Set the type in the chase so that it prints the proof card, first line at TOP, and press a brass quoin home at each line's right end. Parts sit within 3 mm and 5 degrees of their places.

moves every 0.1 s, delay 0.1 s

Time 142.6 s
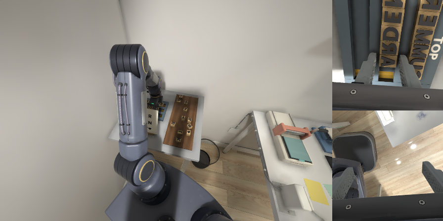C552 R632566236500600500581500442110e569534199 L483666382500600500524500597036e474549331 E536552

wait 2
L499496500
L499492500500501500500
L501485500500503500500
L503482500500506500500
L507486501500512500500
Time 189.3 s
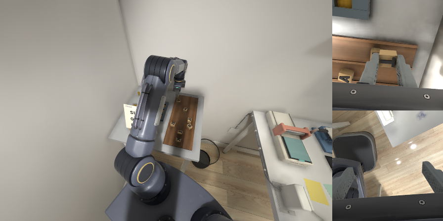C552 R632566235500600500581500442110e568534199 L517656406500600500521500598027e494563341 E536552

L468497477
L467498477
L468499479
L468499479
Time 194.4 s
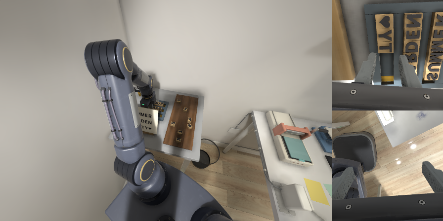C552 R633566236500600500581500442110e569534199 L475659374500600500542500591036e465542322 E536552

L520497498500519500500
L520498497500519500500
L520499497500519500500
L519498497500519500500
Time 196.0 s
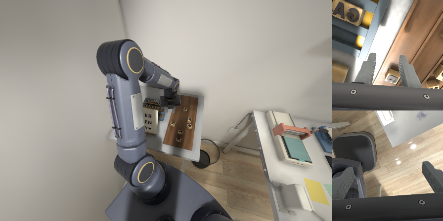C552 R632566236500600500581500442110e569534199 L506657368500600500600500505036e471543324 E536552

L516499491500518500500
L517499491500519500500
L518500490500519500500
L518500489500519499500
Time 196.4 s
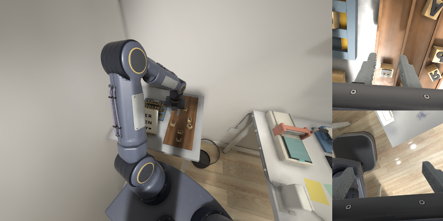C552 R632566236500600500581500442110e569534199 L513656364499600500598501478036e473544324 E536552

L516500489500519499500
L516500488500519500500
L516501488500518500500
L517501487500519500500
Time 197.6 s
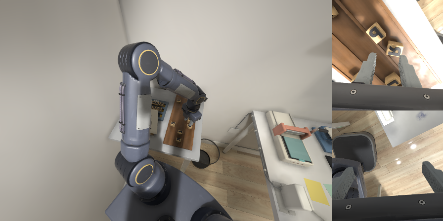C552 R632566236500600500581500442110e569534199 L534658350499600500551501414036e482546327 E536552

L503508497
L501507498
hold
hold
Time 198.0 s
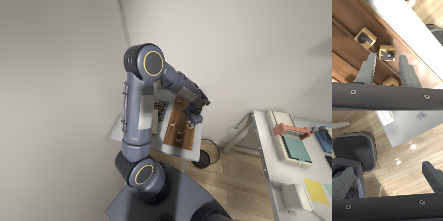C552 R632566236500600500581500442110e568534199 L536662348499600500544501410036e484548328 E536552

hold
L500501501
L501502501
L500504501
L499507500
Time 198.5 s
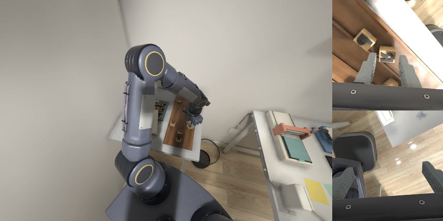C552 R632566236500600500581500442110e569534199 L536663348499600500544501410036e485548329 E536552

L499508500
L499508500
hold
L498501499
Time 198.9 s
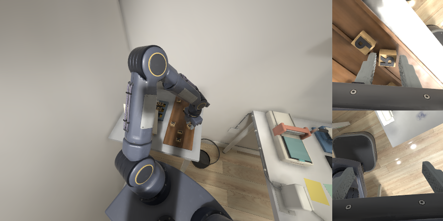C552 R632566236500600500581500442110e568534199 L536666348499600500544501410036e487549330 E536552

hold
hold
L500500500500500499487
hold
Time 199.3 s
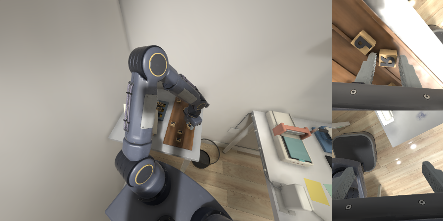C552 R632566236500600500581500442110e568534199 L536666348499600500544501410036e487549330 E536552

hold
L499499499
hold
hold
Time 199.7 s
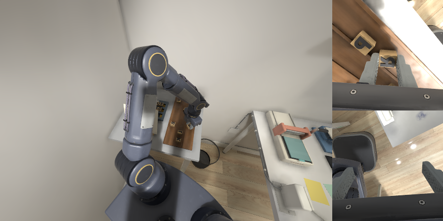C552 R632566236500600500581500442110e568534199 L536666348500600500544500410027e486550330 E536552

hold
L500499500500500500495
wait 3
L499496499
L499491499
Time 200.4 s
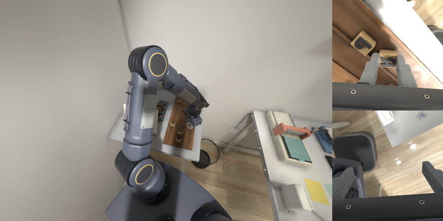C552 R632566236500600500581500442110e568534199 L536666348500600500544500410027e486550330 E536552

L499482500
L498476501500498500500
L495481503500492500500
L491489505500485500500
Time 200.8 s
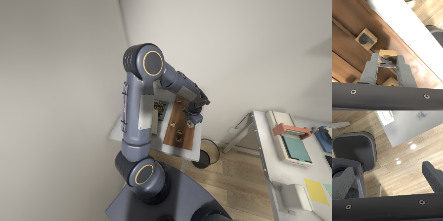C552 R632566236500600500581500442110e568534199 L536660348500600500545500411027e483547328 E536552

L489494506500481500500
L489496506500481500500
L489497506500481500500
L489497506500480500500
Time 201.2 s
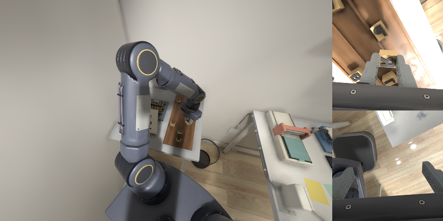C552 R632566236500600500581500442110e569534199 L532656351500600500565500424027e480545325 E536552

L489498505500481500500e494499500
L489498505500482500500
L488498506500481500500
L488498506500481500500
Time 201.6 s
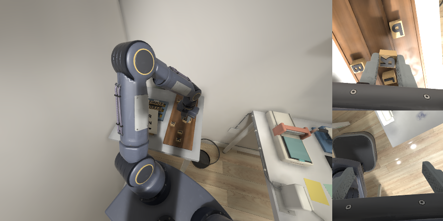C552 R632566236500600500581500442110e568534199 L528656353500600500584500445027e478544325 E536552

L489498505500481500500
L489499506500481500500
L488499506500481500500
L487499507500481500500
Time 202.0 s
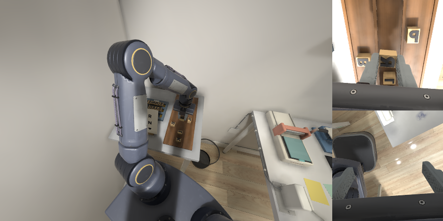C552 R632566236500600500581500442110e569534199 L523655356500600500596500470027e477543323 E536552

L487498506500481500500
L487498506500481500500
L487498505500481500500
L486499506500481500500
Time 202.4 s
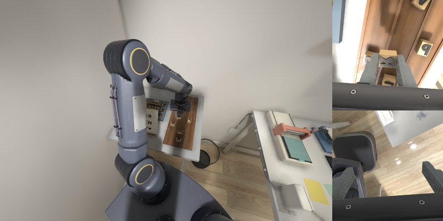C552 R632566236500600500581500442110e569534199 L518655359500600500600500498027e475542322 E536552

L486499506500481500500
L486499506500481500500
L486499505501481500500
L485500505501481500500
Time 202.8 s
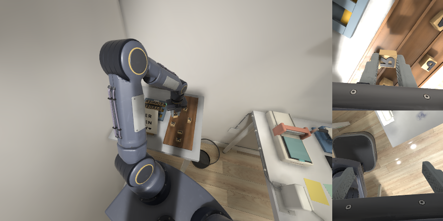C552 R632566236500600500581500442110e569534199 L513655361500600499597500526027e474542321 E536552

L485500505500481500500
L484499506500481500500
L483499506500481500500
L483499506500481500500
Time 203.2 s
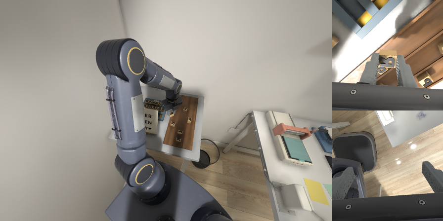C552 R632566236500600500581500442110e569534199 L507655364500600500585500552027e472541320 E536552

L482500506500481500500
L482500506500481500500
L480500506500481500500
L479500506500481500500
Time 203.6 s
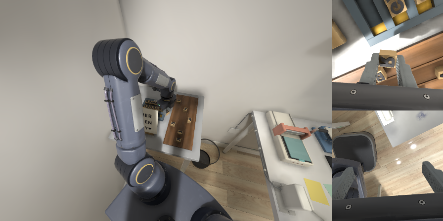C552 R632566236500600500581500442110e569534199 L499655367500600500568500573027e471541319 E536552

L477501506500481500500
L474501506500481500500
L471502506500481500500
L469502506500483500500
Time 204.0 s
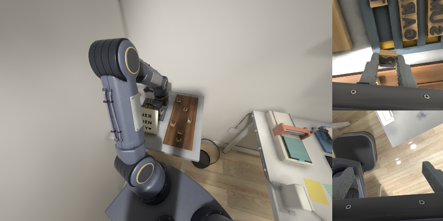C552 R633566236500600500581500442110e569534199 L490655369500600500545500590027e469541319 E536552

L469504506500487501500
L471507505501491501500
L482512502501495500500
L493515500500498500500
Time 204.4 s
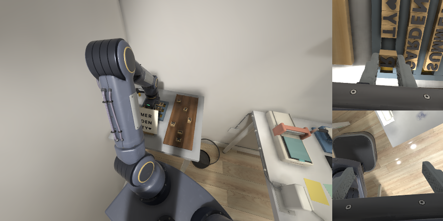C552 R633566236500600500581500442110e569534199 L477657372500600500526500597027e466541320 E536552

L499512500
L500508500
hold
hold
